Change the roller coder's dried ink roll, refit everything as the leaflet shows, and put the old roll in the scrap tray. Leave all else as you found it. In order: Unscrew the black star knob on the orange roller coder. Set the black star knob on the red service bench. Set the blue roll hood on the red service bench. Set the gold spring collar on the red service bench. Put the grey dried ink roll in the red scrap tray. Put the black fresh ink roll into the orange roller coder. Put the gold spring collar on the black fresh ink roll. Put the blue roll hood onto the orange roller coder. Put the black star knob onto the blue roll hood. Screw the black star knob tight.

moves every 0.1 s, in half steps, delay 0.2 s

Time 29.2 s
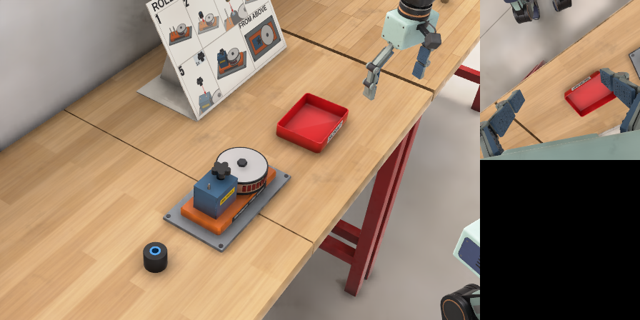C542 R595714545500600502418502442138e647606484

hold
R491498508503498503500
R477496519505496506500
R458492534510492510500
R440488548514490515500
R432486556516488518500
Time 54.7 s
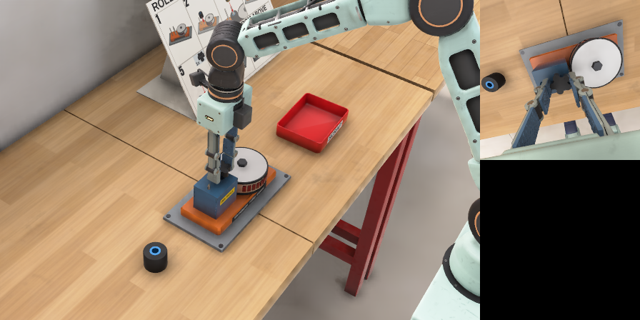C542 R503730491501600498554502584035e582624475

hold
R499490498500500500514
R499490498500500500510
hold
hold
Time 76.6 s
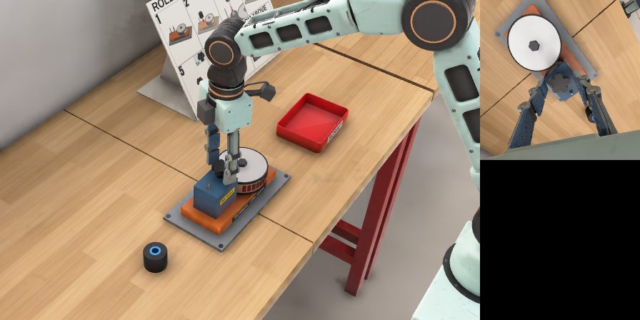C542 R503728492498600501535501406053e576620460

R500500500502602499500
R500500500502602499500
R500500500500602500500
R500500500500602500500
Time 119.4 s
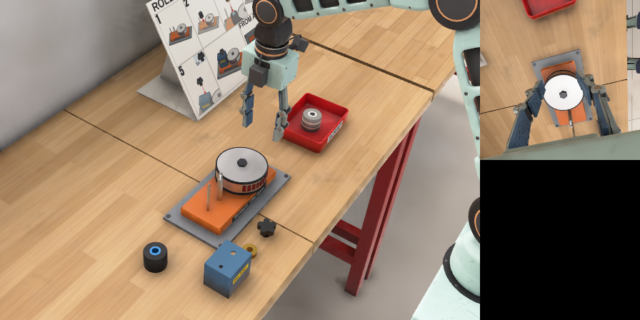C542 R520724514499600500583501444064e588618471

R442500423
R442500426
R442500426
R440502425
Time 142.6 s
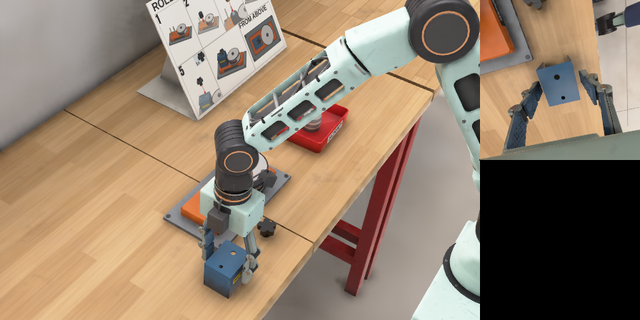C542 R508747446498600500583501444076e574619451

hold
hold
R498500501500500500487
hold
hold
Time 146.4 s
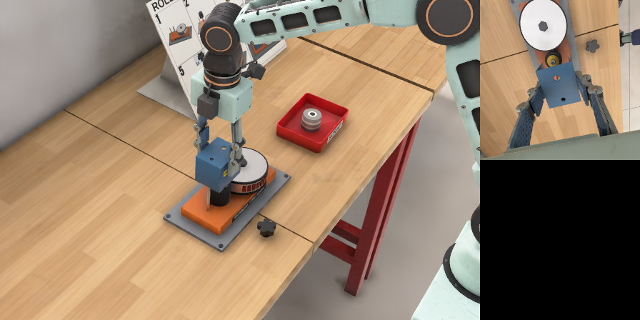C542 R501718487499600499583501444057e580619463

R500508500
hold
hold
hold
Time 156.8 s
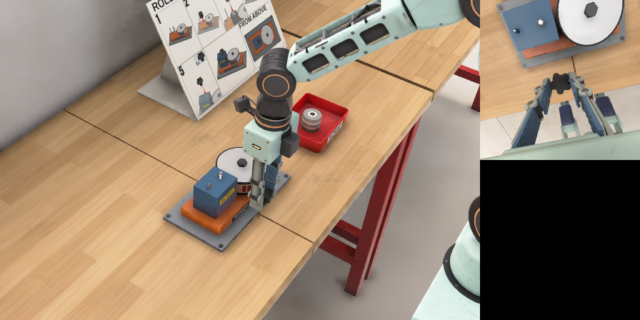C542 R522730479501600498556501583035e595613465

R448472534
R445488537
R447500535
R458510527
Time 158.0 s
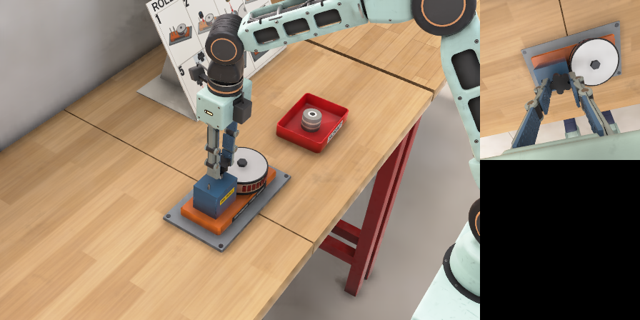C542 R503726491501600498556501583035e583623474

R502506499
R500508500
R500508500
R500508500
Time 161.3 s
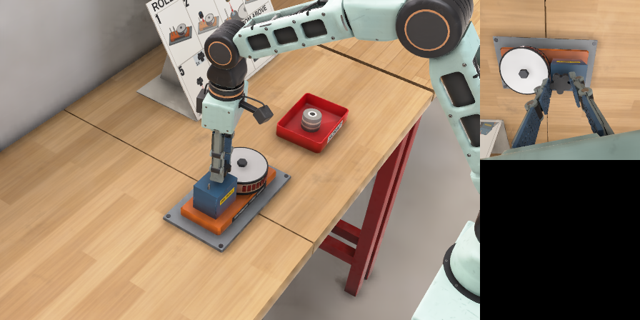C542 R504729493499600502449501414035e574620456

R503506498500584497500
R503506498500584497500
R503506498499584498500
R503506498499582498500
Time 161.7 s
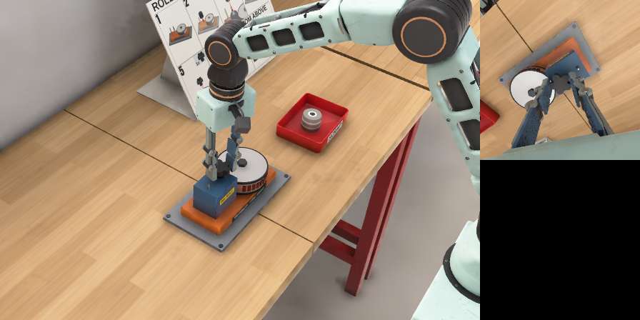C542 R504729493501600502408501461035e572620452

R502506496499584498500
R500506497499584498500
R500506497499584498500
R500506497499584498500
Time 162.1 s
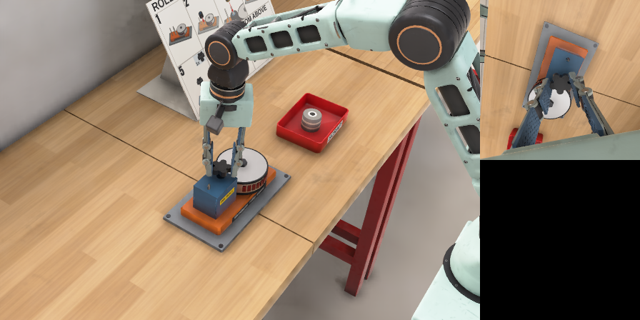C542 R504729492501600501401501514035e570621449

R500506497499584498500
R500506497499584498500
R500506497500582500500
R499506498500584500500
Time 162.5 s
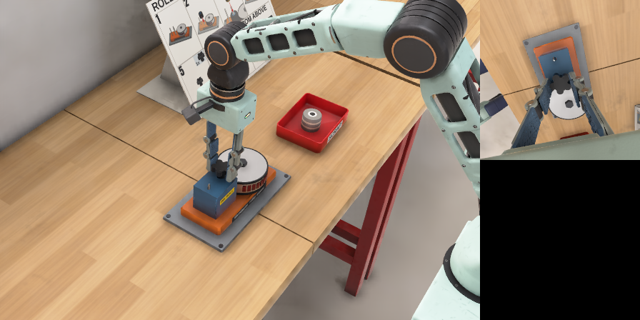C542 R504729492502600500428501570035e568621445

R499506498499584498500
R499506498500584500500
R499506498500584500500
R499506498500584500500
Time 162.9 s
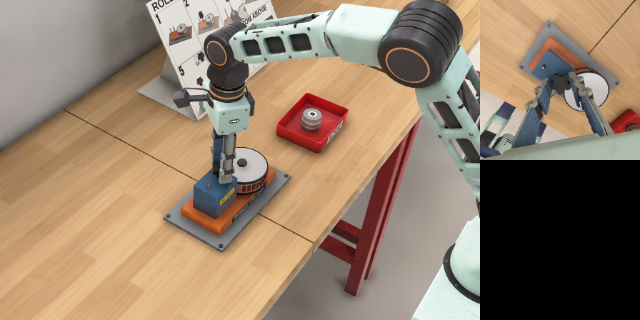C542 R504729491501600499490501599035e566623441

R499506498500582500500
R498506501500566500500
R498506501500548500500
R500506500500526500500
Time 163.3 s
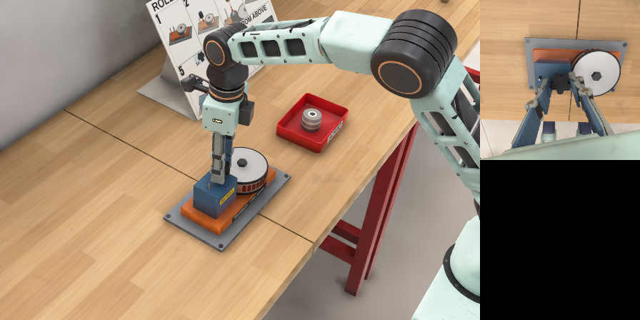C542 R504729491501600498546501589035e563624437

R500506500500510500500
hold
hold
R500504500500500500515
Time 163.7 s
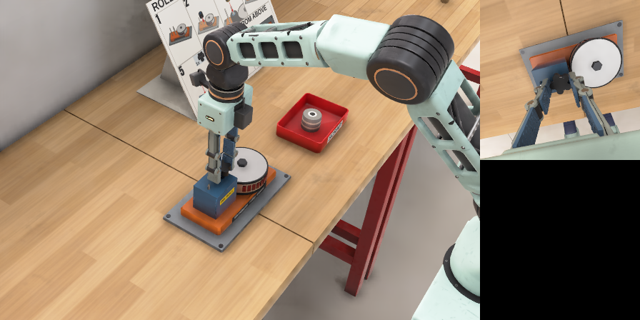C542 R504729491500600498556501583035e562625436

R500500500500500500518
R500498503
R501494504500498500500
R500496503500478500500
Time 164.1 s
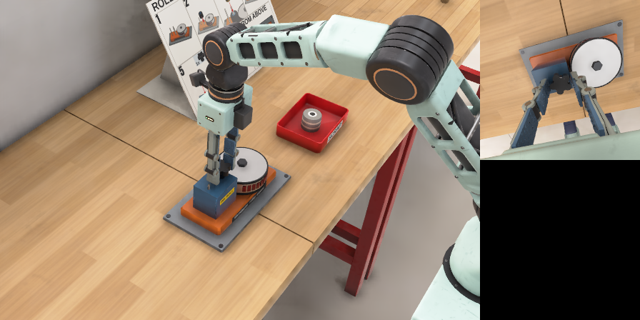C542 R503729491500600498556501583053e563625436

R500500500500454500500
R500500500500430500500
R500500500500410500500
R500500500498398501500
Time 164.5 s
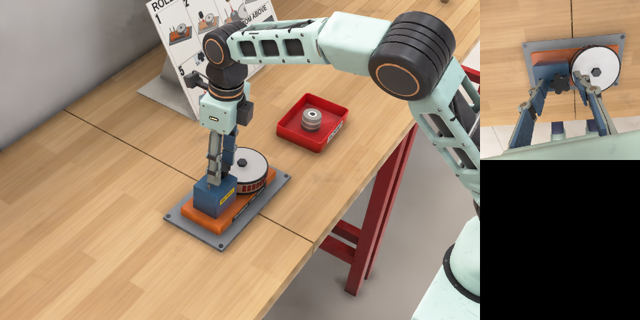C542 R504729492501600499517501599054e564624438

R500500500498398501500
R500500500500398500500
R500500500500398500500
R500500500500396500500
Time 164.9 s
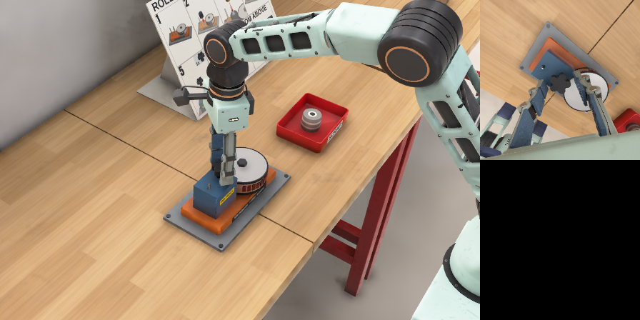C542 R504729492502600499451502587054e567622444

R500498500500398500500
R500500500500398500500
R500500500500396500500
R500500500499396498500
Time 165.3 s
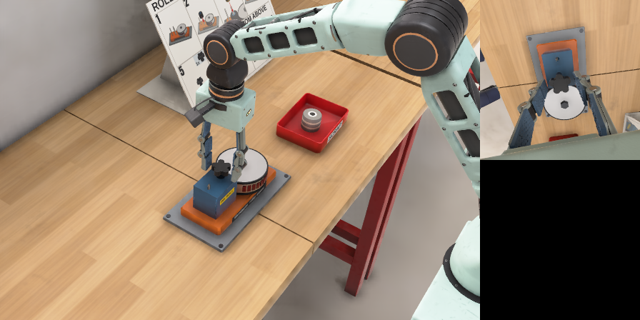C542 R504729492502600501401502517053e570621448

R500500500499398498500
R500500500498398501500
R500500500498398501500
R501500502500396500500
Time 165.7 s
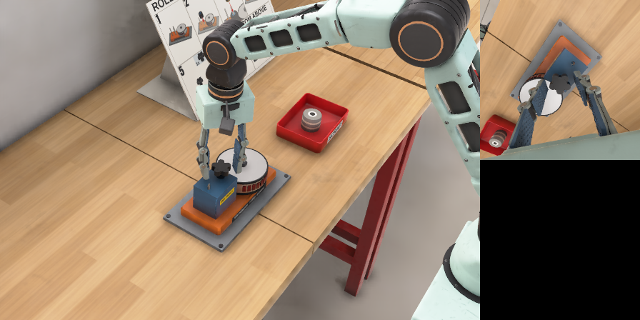C542 R504729492501600502418502443054e572620453

R500500500500398500500
R500500500500398500500
R500500500500398500500
R500502500500396500500
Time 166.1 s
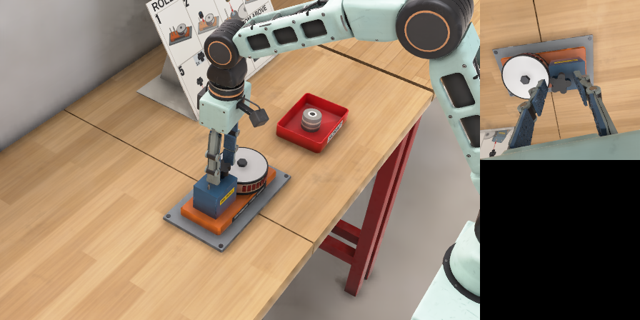C542 R504729492499600502473502404054e575620457

R500500500500398500500
R500500500500398500500
R500500500499398498500
R500500500499398498500e506502515
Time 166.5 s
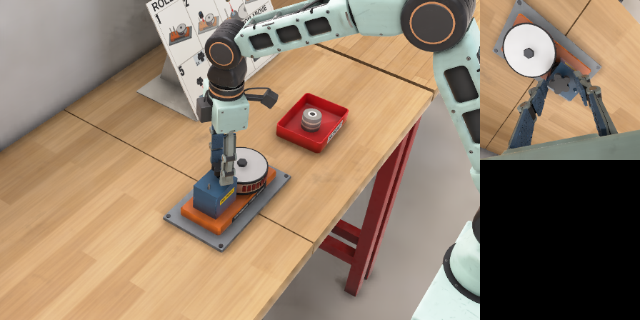C542 R503729492498600501549502413053e577620462

R500500500500396500500
R499500498498396501500
R500500500498398501500
R501502502500398500500
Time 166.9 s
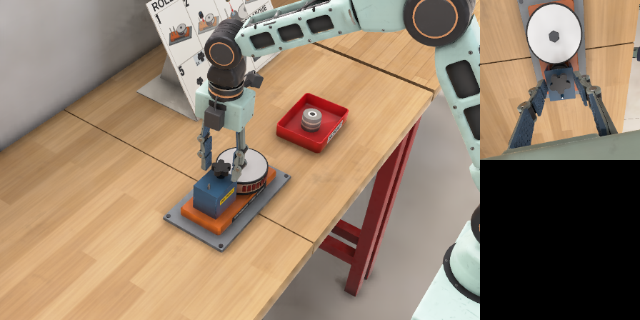C542 R503729492499600499599501483054e579621466

R502502499500398500500
R500500500500398500500
R500498500500400500500
R500500500500420500500
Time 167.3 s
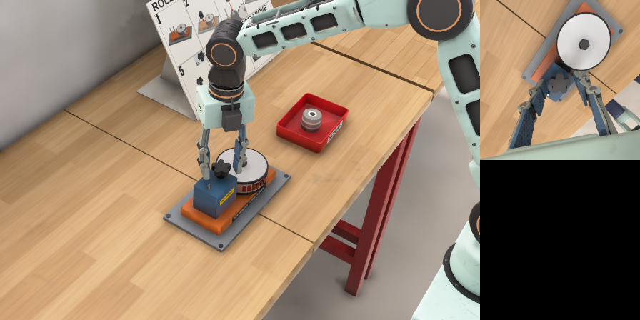C542 R503729492500600498587501549054e581622471

R500502500498442501492
R499504498498470501500
R499506498500490500500
hold
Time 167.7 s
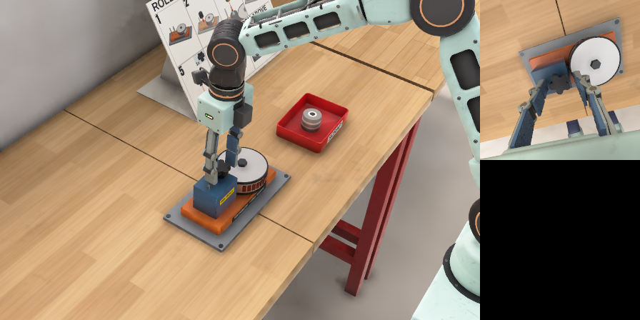C542 R504729491500600498556502583046e582623475

hold
R500500500500502500460
R500500500500500500460
R500500500500500500460
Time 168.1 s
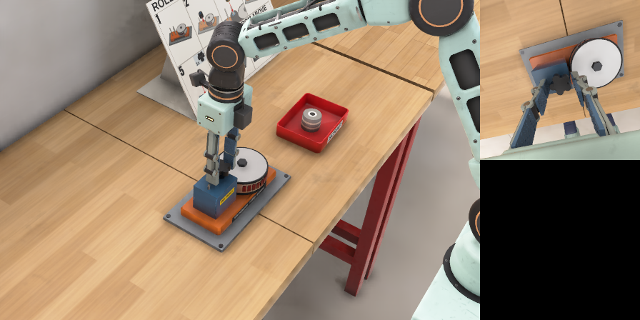C542 R503730491500600498556501583040e582624475

hold
hold
hold
hold
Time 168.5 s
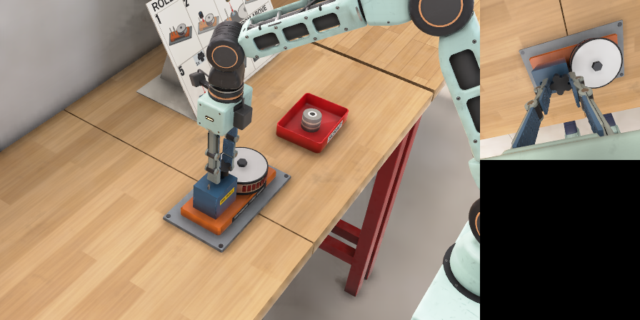C542 R503730491500600498556501583035e582623475

hold
R500500500500518500500
R500502500500538500500
R500502500500558500500
R500502500500574500500
R501502502500582500500
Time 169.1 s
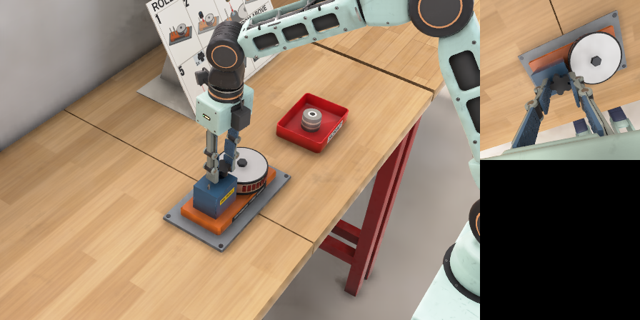C542 R503730491500600498580502560035e581623473

R501502502500582500500
R501502502500582500500
R501502502500582500500
R501502502500582500500
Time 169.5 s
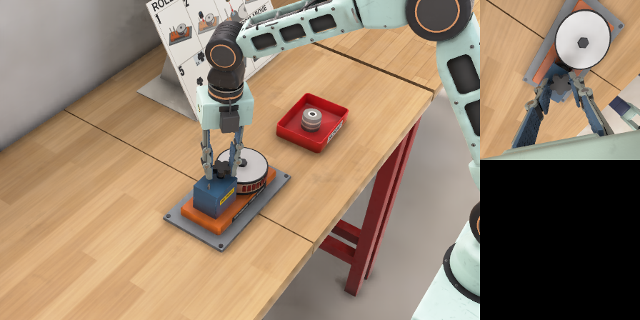C542 R503730492499600498600502509035e579622469

R501502502502584499500
R501502502502582499500
R501502502500582500500
R501502502500582500500
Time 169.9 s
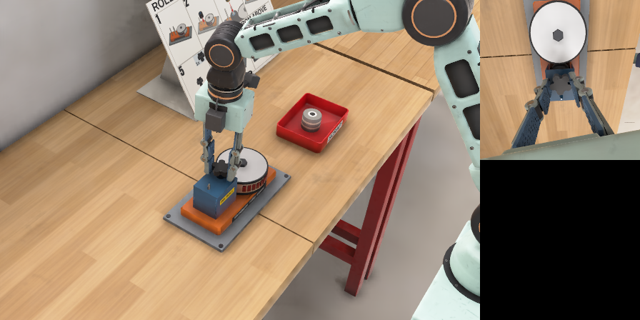C542 R503730492498600500581501442035e577621465

R503502500502582499500
R503502500502582499500
R503502500500582500500
R503502500500582500500
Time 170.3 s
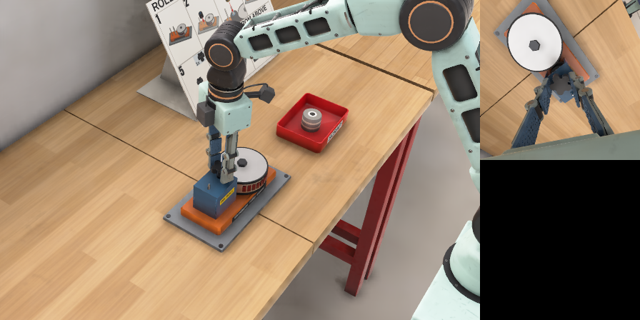C542 R503730493498600501539501408035e576620461

R503502500502582499500
R502502499500584497500
R502502499499582498500
R502502499500582500500
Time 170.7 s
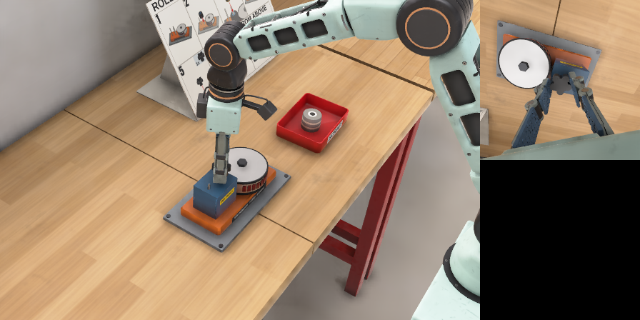C542 R504730493499600502470501405035e574620457

R502502499502582499500
R502502499499582498500
R502502499500582500500
R502502499502582499500
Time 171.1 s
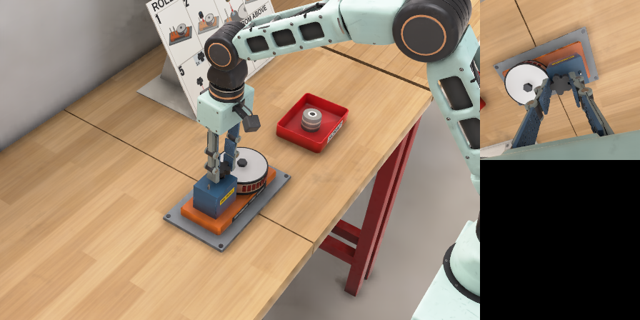C542 R504730493500600502425501434035e572620454

R502502499499582498500
R502502499500582500500
R502502499500582500500
R502502499499582498500
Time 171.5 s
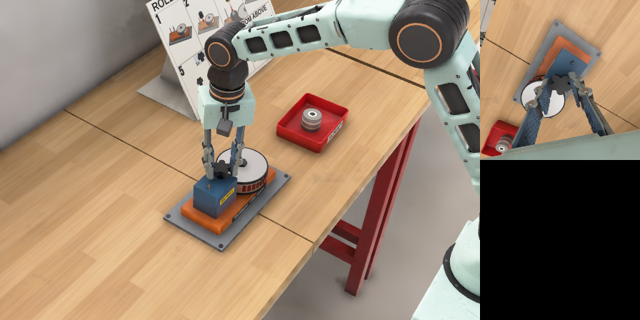C542 R504730492501600501400501499035e571620450

R500502497499582498500
R500502497500582500500
R500502497499582498500
R500502497499582498500
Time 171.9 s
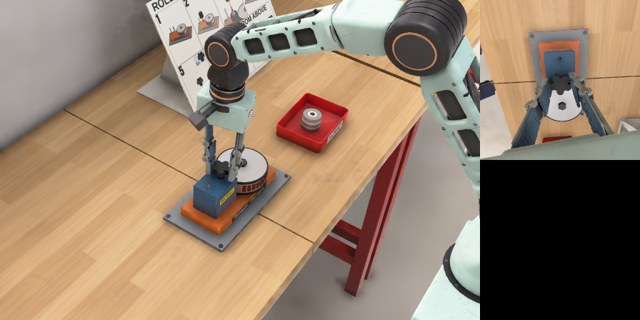C542 R504730492502600500414501552035e569621446

R502502499500582500500
R502502499499582498500
R500504500499582498500
R500504500500582500500
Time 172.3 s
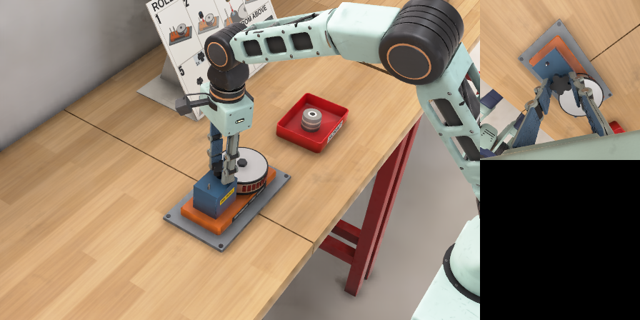C542 R504730491502600499461502592035e566622442

R500504500499582498500
R500504500499582498500e481514474
R500504500500580500500
R500504500500566500500
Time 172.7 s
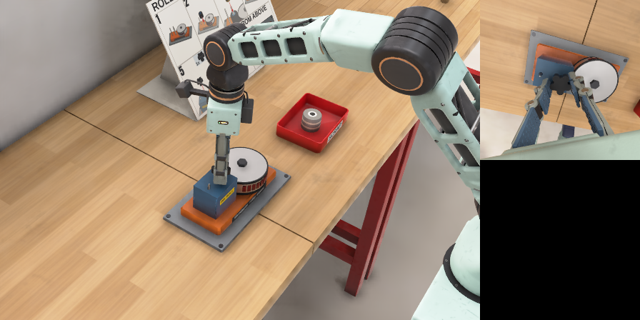C542 R504730491501600498529501596035e563624438

R500504500499546498500
R500504500499524498500
hold
hold
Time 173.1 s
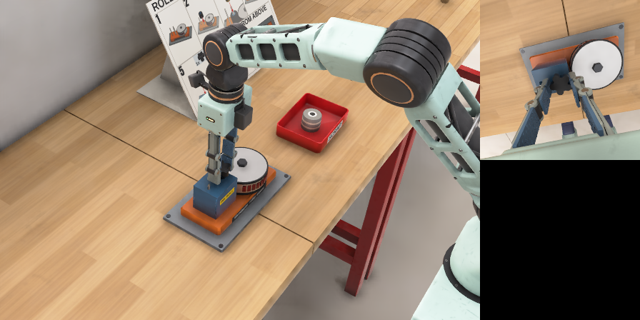C542 R503730491500600498556502583035e561626435

R500502500500500500514
R500500500500500500519
R501494502
R500490503500494500500
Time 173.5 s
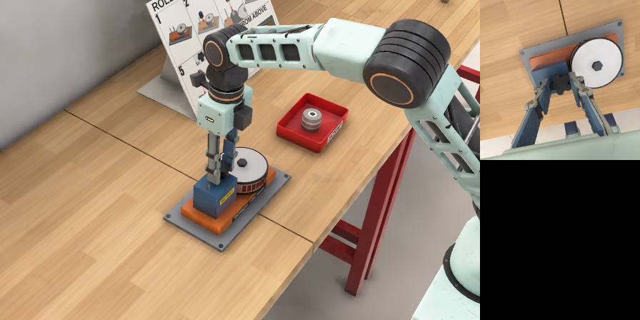C542 R503730491500600498557501582050e561626435

R500494500500476500500
R500498500499454498500
R500500500500428500500
R500500500500408500500
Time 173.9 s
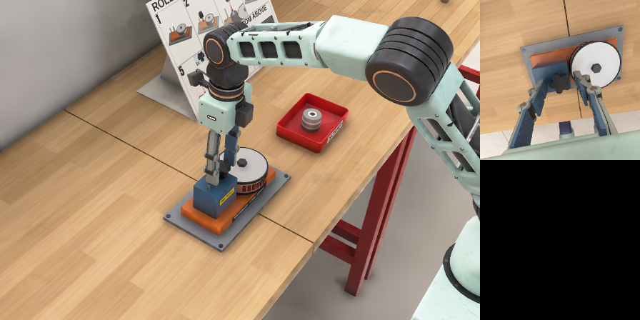C542 R504729491501600498541501591054e562625436

R500500500500398500500
R498500501498396501500
R500500500498398501500
R500498500500398500500
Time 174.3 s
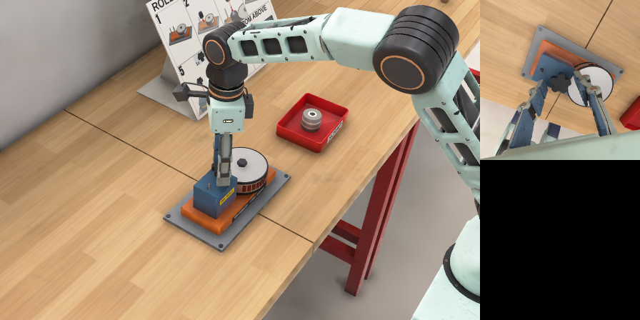C542 R504729491502600499459502591054e566623441

R500500500500398500500
R498500501500398500500
R501500502500398500500
R500500500500396500500
